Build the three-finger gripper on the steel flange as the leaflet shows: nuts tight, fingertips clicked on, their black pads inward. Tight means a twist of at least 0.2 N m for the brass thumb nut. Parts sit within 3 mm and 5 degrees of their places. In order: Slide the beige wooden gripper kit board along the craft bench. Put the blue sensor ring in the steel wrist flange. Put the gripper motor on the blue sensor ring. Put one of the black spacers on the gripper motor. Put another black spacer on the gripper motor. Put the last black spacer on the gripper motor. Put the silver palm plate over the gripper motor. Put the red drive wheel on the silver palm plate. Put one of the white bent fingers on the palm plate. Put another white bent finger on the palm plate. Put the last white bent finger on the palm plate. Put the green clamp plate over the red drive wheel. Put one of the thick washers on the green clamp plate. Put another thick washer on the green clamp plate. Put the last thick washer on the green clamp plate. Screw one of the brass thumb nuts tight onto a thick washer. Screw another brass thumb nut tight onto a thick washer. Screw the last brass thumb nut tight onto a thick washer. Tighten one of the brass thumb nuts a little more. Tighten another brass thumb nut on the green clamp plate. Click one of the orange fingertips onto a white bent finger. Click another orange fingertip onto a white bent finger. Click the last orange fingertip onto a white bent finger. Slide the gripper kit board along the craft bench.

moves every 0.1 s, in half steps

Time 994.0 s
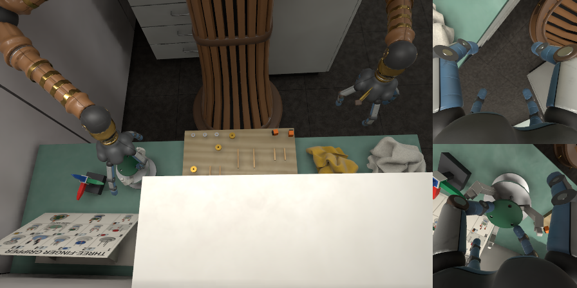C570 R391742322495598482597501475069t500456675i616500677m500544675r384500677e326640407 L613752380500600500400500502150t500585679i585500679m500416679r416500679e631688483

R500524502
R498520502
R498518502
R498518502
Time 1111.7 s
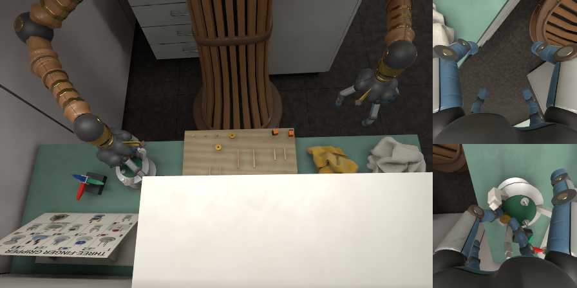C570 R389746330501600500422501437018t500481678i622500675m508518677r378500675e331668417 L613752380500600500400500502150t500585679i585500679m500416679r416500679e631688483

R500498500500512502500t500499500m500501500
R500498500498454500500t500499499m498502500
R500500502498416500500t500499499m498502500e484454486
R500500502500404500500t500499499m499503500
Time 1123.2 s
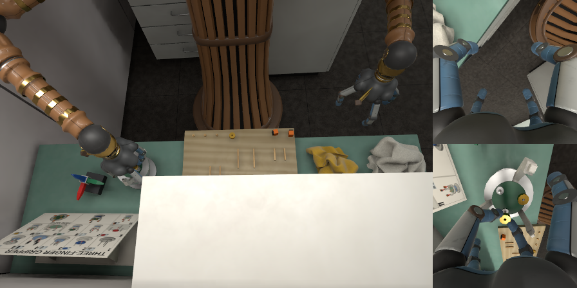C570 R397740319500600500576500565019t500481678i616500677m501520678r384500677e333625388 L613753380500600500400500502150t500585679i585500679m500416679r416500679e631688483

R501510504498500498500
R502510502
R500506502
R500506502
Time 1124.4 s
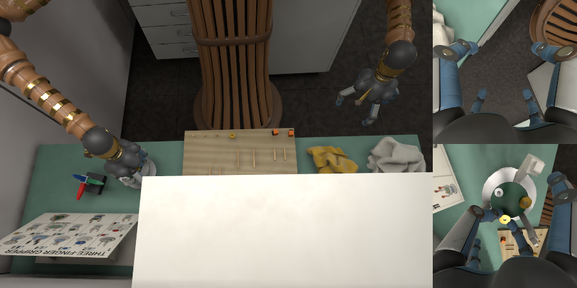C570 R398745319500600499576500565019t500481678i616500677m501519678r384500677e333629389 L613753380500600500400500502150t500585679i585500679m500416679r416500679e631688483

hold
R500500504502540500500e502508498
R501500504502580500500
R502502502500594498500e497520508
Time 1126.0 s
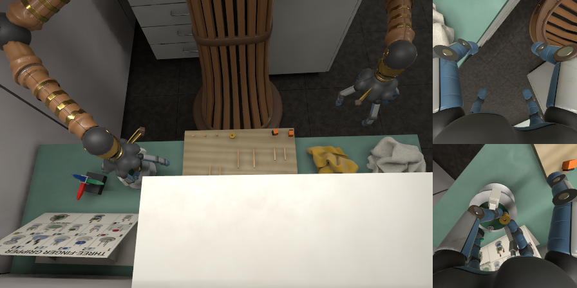C570 R398745319501600500511500401022t500480679i616500677m500521679r384500677e332647396 L613752380500600500400500502150t500585679i585500679m500416679r416500679e631688483

R500498502500416502500t500498499m500502499e500468484
R498498502500406502500t500497500m500502500
R500498502500404500500t500498500m500502500e500466486
R500498502500406500500i507500497r493500497
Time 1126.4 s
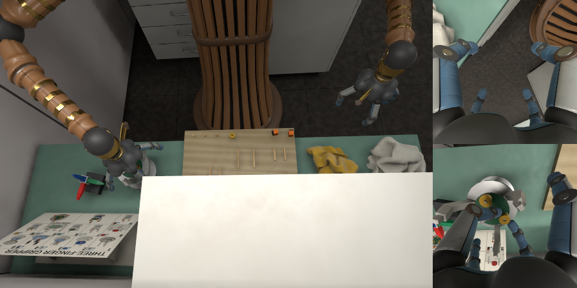C570 R398745319500600500573500432027t500477678i616500677m500523678r384500677e332640393 L613753380500600500400500502150t500585679i585500679m500416679r416500679e631688483

R500498502500406500500t500499500i516500491m500501500r483500491e504472484
R500498502500406500500t500498500i517500490r480500488
R500498502500406500500i516500489m500501500r481500487e504472486
R500498502498406500500i512500492m500501501r487500490
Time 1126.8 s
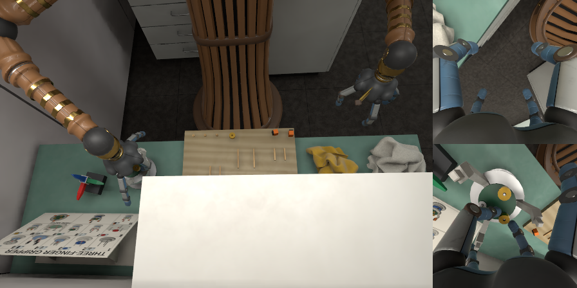C570 R398745319500600500600500498030t500475678i634500667m500524678r363500665e333634390 L613752380500600500400500502150t500585679i585500679m500416679r416500679e631688483

R500498502498406500500i509500494r492500493e503474488
R500500504500412500500t500502500i508500494m500498500r495500495
R500498502500432500500t500504501m500495500
R498498502500462500500m500495500
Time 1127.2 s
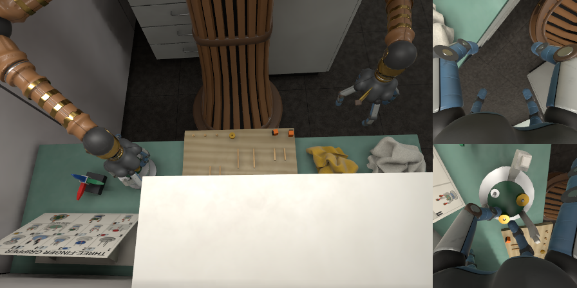C570 R398745319501600500581500558027t500476679i645500659m500523679r355500658e334629388 L613752380500600500400500502150t500585679i585500679m500416679r416500679e631688483

R500498502500520500500t500500499m500495500e500502500
R500498502500572500500t500503498m500497498
R500500502500592500500t500507496i497500503m500492495r502500502e497526510
R500500502500594500500t500511495i493500506m500487492r505500505
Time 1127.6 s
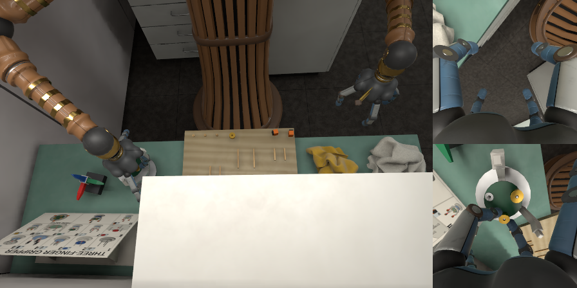C570 R398745319500600500597500523021t500479678i645500658m501519678r355500658e333632390 L613753380500600500400500502150t500585679i585500679m500416679r416500679e631688483

R500498502500594500500t500510495i493500506m499486492r508500506e499526508
R500498502500594500500i492500506r508500506e499520506
R502498502500594500500i492500506r508500506
R500498502500594500500i492500506r508500505
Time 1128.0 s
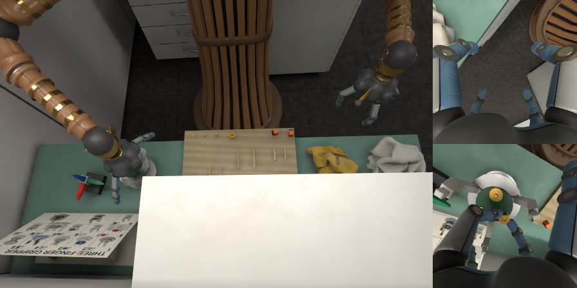C570 R398745319500600500588500452019t500480678i635500666m501519677r364500665e332638392 L613753380500600500400500502150t500585679i585500679m500416679r416500679e631688483

R500498502500594498500i492500505r508500505e499528512
R500498504500594498500i493500505r508500505
R500498504500594500500i495500503r508500504
R500498504500580500500t500504498i499500500m499493497r502500501e503526506
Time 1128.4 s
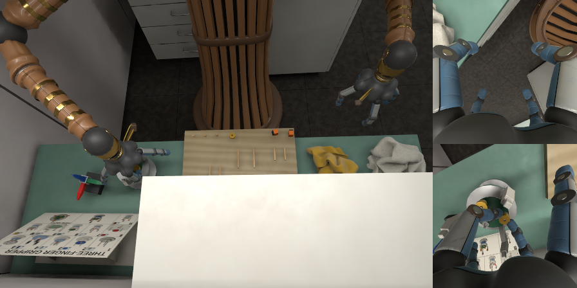C570 R398745319501600500534499406019t500481677i627500672m500519678r374500671e332645395 L613753380500600500400500502150t500585679i585500679m500416679r416500679e631688483

R500498504500556500500t500499500i503500498m500499500r496500497
R501498504500510500500m500501500r494500497
R502498502500452500500t500498500
R500500502500416500500t500498500m500501499e502468482
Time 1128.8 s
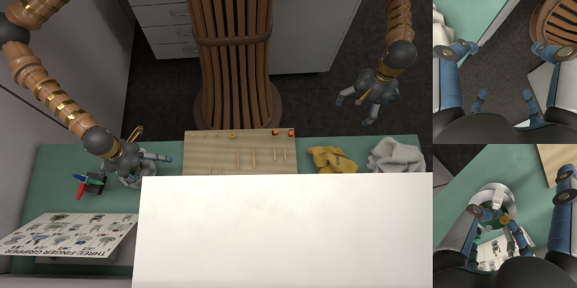C570 R398745319501600500527499404023t500479678i630500670m500521679r370500669e332646396 L613752380500600500400500502150t500585679i585500679m500416679r416500679e631688483

R500500502500406500500t500498500
R500498502500404500500t500499500
R500498502500406500500e502468484
R500498502498406500500t500499500i506500495m500502500r494500496
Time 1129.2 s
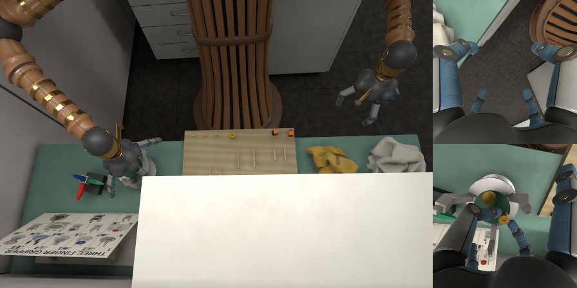C570 R398746319501600500584500446025t500477678i630500670m501522678r369500669e332638392 L613753380500600500400500502150t500585679i585500679m500416679r416500679e631688483

R500498502498406500500t500498501i510500493m499503501r489500493
R498498502500406502500i511500491r489500493e506472483
R500498502500406500500i509500493r493500494
R500498502500406500500i506500495r497500497e503474488
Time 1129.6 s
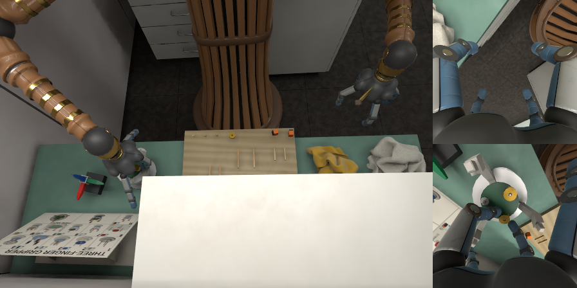C570 R398745319501600500599499516029t500475678i642500661m500524679r358500662e333633390 L613752380500600500400500502150t500585679i585500679m500416679r416500679e631688483

R500498502498412500500t500502500i504500496m500498500r496500496
R500498502498432500500t500504500m500496500r494500495
R500498502500456500500t500504500m500495500
R500498502500478500500t500499500m500495500
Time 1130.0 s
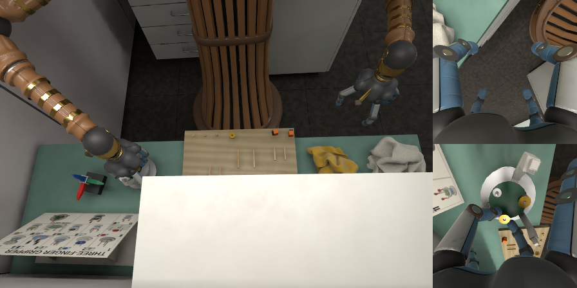C570 R398745319501600500577500564024t500478679i641500662m500521679r356500660e334629388 L613752380500600500400500502150t500585679i585500679m500416679r416500679e631688483

Rt500501499m500499499e503492494
Rt500506497i504500497m500494496r501500501
Rt500510495i499500500m500488493r505500504
Rt500511495i495500504m500485492r509500508
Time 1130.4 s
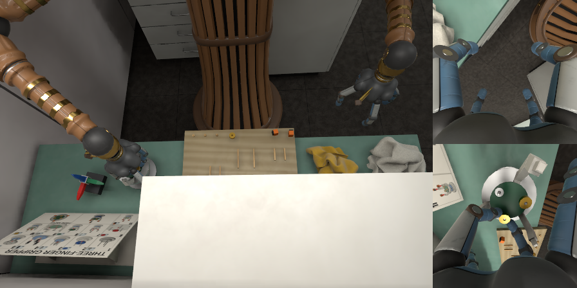C570 R398745319501600500575500566021t500479678i641500662m500519678r357500660e334628388 L613753380500600500400500502150t500585679i585500679m500416679r416500679e631688483

Ri492500506r508500506
R500498504500510500500i492500506r508500506
R500498504500544500500i492500506r508500506
R500498502500578500500t500510495i492500505r508500505
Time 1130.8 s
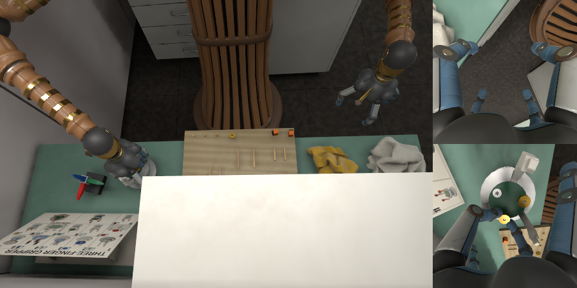C570 R398745319501600500584500554020t500479678i632500669m499519678r367500668e334629388 L613753380500600500400500502150t500585679i585500679m500416679r416500679e631688483

R500498502500592500500m501487493r508500505e499524506
R500498502500594500500
R502498502500596500500i495500502r506500503e499522506
R501498504500596498500i494500503
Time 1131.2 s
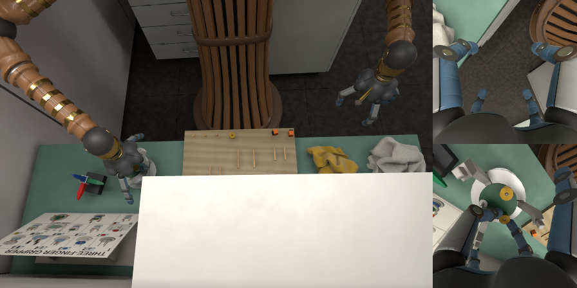C570 R398745319500600500599500485020t500480678i625500673m499519678r375500673e333635391 L613753380500600500400500502150t500585679i585500679m500416679r416500679e631688483

R500498504500594498500i494500503r505500502
R500498504500594500500i494500503r505500502e501530508
R501498504502594500500r505500502
R502498502500592500500e501528508
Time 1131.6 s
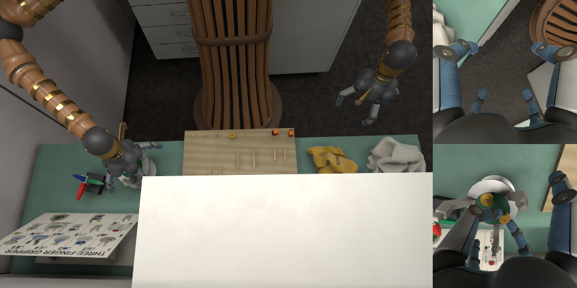C570 R398745319500600500563500423020t500480678i617500676m499520678r382500676e332642394 L613752380500600500400500502150t500585679i585500679m500416679r416500679e631688483

R502498502500592500500t500508495i498500501
R501498504500578500500t500504498i499500500m501493497r500500501e503526506
R500498504500554498500t500499500i501500500m500501500r499500499
R500498504500506500500r499500499
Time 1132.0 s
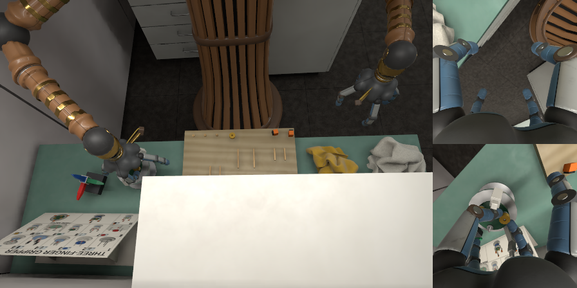C570 R398745319501600500511500401022t500479678i616500677m499521679r383500677e332647396 L613752380500600500400500502150t500585679i585500679m500416679r416500679e631688483

R502498502500448500500t500498500m500501499
R502498502500414500500t500498500m500501499e502470482
R500500502500404500500t500498500
R498500502500404500500e502464482
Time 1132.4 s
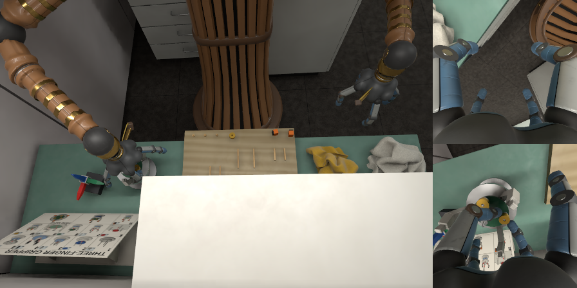C570 R398745319501600500561500421026t500477678i618500677m499523678r382500676e332642394 L613753380500600500400500502150t500585679i585500679m500416679r416500679e631688483

R500498502500406500500i502500499m500501500r498500499
R500496502498406500500t500499500i514500492m500502500r487500493
R500498502498406500500i516500491m501502501r484500491e504474486
R498498502500406500500t500498501i515500490r484500490
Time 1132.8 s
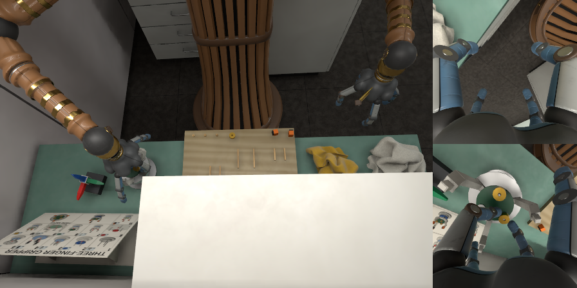C570 R398745319501600500598499482028t500476678i629500671m499524678r372500670e333635391 L613753380500600500400500502150t500585679i585500679m500416679r416500679e631688483

R500498502500406500500i511500492r487500491e506474485
R500498502498406500500r489500492
R502500502498412500500t500503500i512500490m500497500r491500493
R500498502500434500500t500505500m500495500e505484489
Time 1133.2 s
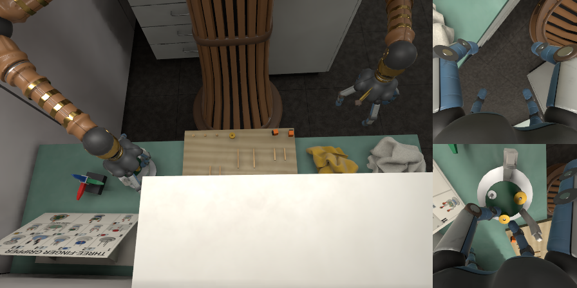C570 R398746319501600500586499550029t500475679i639500663m500525679r356500660e333630389 L613753380500600500400500502150t500585679i585500679m500416679r416500679e631688483

R498498502500468500500t500505500m500495500
R500498502500526500500t500500499m500495500
R501498504500574500500t500503498i500500499m500496498r501500500e500518504
R500500504500592500500t500508496i497500503m500491494r505500504
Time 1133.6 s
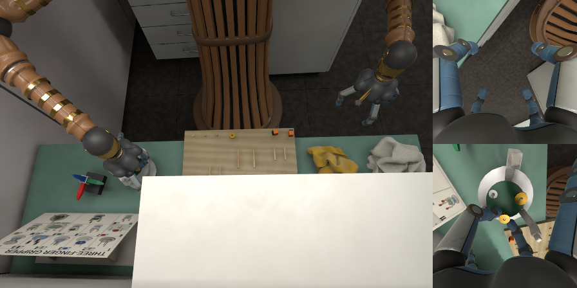C570 R398745319501600500592499539022t500478679i645500659m500519679r355500658e333630389 L613753380500600500400500502150t500585679i585500679m500416679r416500679e631688483

R500500502500596500500t500512494i493500506m500486491r508500506e499524506
R500498502500596500500i492500506r508500506
R500498502500594500500i491500507r508500506
R500498502500594500500i492500506r508500505e499528510
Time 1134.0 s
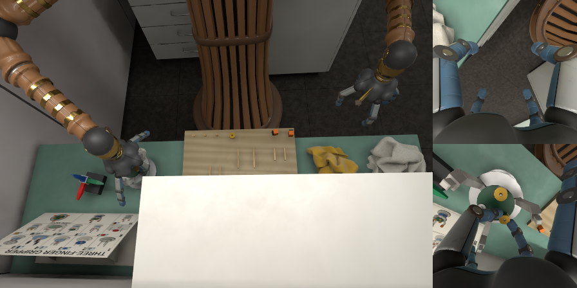C570 R398746319500600500594499467019t500480678i635500666m501519677r364500665e333636392 L613753380500600500400500502150t500585679i585500679m500416679r416500679e631688483

R500498502500594500500i492500505r508500505
R500498502500594500500i496500502r508500505e501528508
R500498502500594498500i497500502m499486493r507500504
R502498502500592498500i495500503m499487493r506500504e501530510
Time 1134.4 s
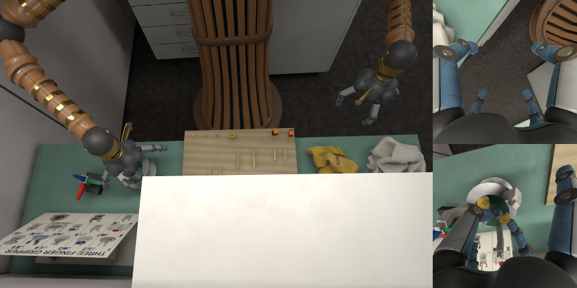C570 R398746319501600500548499412019t500480678i629500671m501519678r374500671e332643394 L613753380500600500400500502150t500585679i585500679m500416679r416500679e631688483

R501498504500578500500t500504498i497500502m499494497r501500500
R500498504500554500500t500499500i501500499m501500500r496500498
R500498504500504500500m500501500
R500498502500446500500t500498500m500501499e502476486
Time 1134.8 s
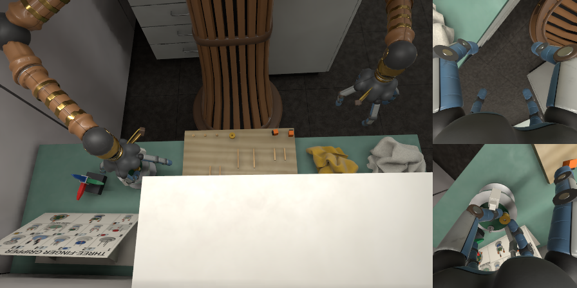C570 R398746319501600500514500401022t500479678i627500672m501521678r372500670e332647396 L613752380500600500400500502150t500585679i585500679m500416679r416500679e631688483

R502498502500414500500t500498500m500501499r499500499
R500500502500406500500t500498500
R500498502500406500500e502468484
R500498502498406500500
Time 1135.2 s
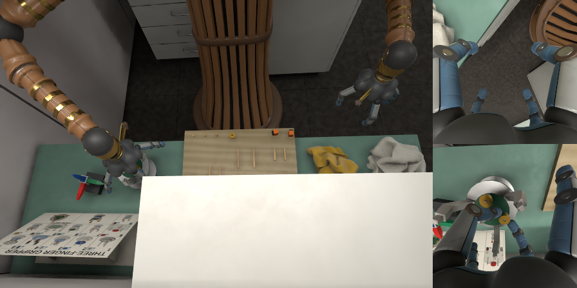C570 R398746319501600500574499433025t500477678i628500671m501522678r372500670e332640393 L613753380500600500400500502150t500585679i585500679m500416679r416500679e631688483

R500498502498406502500t500499500i507500495m500502500r493500496
R500498502500406500500t500498501i512500491m499502501r488500492e506474483
R500498502500406500500i513500490m499502501r487500491
R500498502498406500500i510500492m499502501r491500493e506472485
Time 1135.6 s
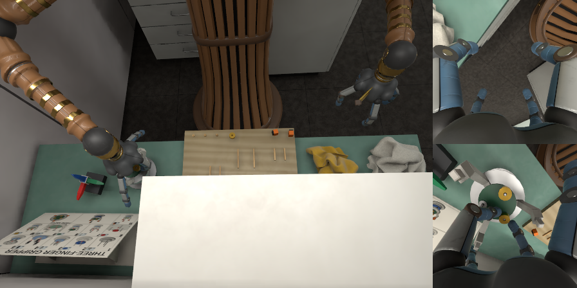C570 R398746319501600500600499499029t500476679i639500663m500524678r361500663e333634390 L613753380500600500400500502150t500585679i585500679m500416679r416500679e631688483

R500498502500406500500i507500495r494500495
R500498502500412500500t500503500i504500497m500498500r496500497
R498498502498434500500t500505500m500496500
R500498504498458500500t500505500m500496500e503488494
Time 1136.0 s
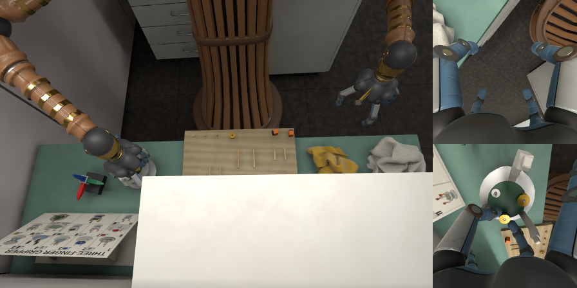C570 R398745319501600500581499559026t500477679i646500658m500523679r353500657e334629388 L613753380500600500400500502150t500585679i585500679m500416679r416500679e631688483

R500498504500480500500t500499500m500496501
Rt500502499m500498500
Rt500506497i499500501m500494497r501500501
Rt500511495i495500504m500489493r505500504
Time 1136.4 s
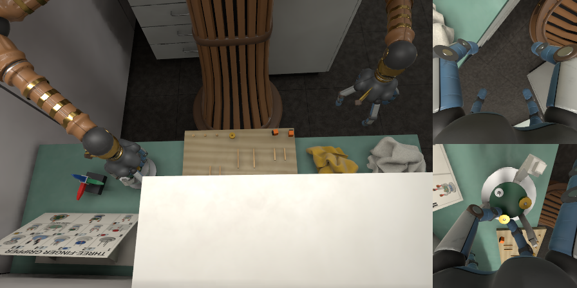C570 R398745319501600500575499566022t500478679i646500658m500520679r354500658e334628388 L613753380500600500400500502150t500585679i585500679m500416679r416500679e631688483

Rt500511495i492500507m500489493r509500508
Rt500506497i492500506m500495497
R502498502500526500500i492500506r508500506
R502498502500566500500t500506497i492500506m500493497r508500506
